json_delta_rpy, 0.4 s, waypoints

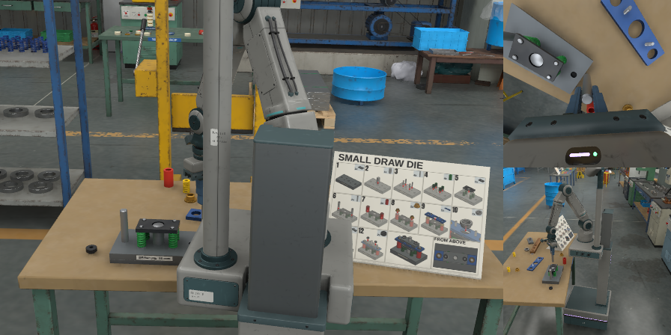R 306 260 157, 0 0 -100, 73 -68 0, 19. Base. Camera -1068 -55 809, 92 13 -37, 15 -99 3

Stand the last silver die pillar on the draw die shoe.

{"arm": {"position": {"x": -30.4, "y": 29.2, "z": -16.0}, "rotation": {"roll": 0.4, "pitch": 0.3, "yaw": 4.5}, "grip": 0.00}, "base": {"forward": 0.2, "left": 0.1, "turn_left": 0.0}}
